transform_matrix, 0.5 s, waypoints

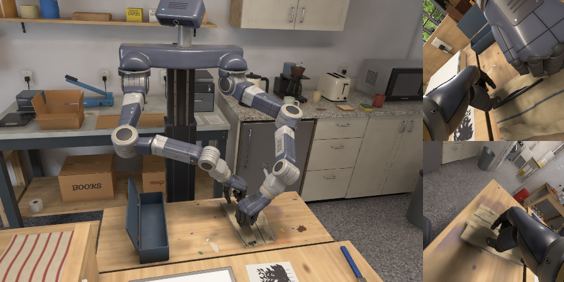R 433 149 63, 0 1 -100, -7 100 1, 11, tips 15 28 124, 15 65 126, 7 43 74, -10 40 66, -22 39 60. L 565 157 61, 0 1 -100, -7 100 1, 12, tips 15 -28 124, 15 -65 125, 6 -44 74, -10 -40 66, -21 -39 59. Base. Camera 1336 -169 777, -87 21 -44, 21 98 5
right matrix: -0.998 -0.067 0.000 0.433 -0.067 0.998 0.006 0.149 -0.001 0.006 -1.000 0.063; gripper: 0.011; thumb: 0.015 0.028 0.124; index: 0.015 0.065 0.126; middle: 0.007 0.043 0.074; ring: -0.010 0.040 0.066; little: -0.022 0.039 0.060
left matrix: -0.998 -0.065 -0.003 0.565 -0.065 0.998 0.006 0.157 0.003 0.006 -1.000 0.061; gripper: 0.012; thumb: 0.015 -0.028 0.124; index: 0.015 -0.065 0.125; middle: 0.006 -0.044 0.074; ring: -0.010 -0.040 0.066; little: -0.021 -0.039 0.059
base: 0.000 0.000 0.000

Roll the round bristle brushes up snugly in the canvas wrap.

right matrix: -0.998 -0.062 -0.025 0.432 -0.066 0.950 0.304 0.123 0.005 0.305 -0.952 0.064; gripper: 0.012; index: 0.015 0.066 0.126; ring: -0.010 0.041 0.065; little: -0.021 0.039 0.059
left matrix: -0.998 -0.062 -0.022 0.572 -0.066 0.951 0.303 0.132 0.002 0.303 -0.953 0.064; gripper: 0.013; thumb: 0.015 -0.027 0.124; index: 0.015 -0.066 0.125; ring: -0.010 -0.040 0.065
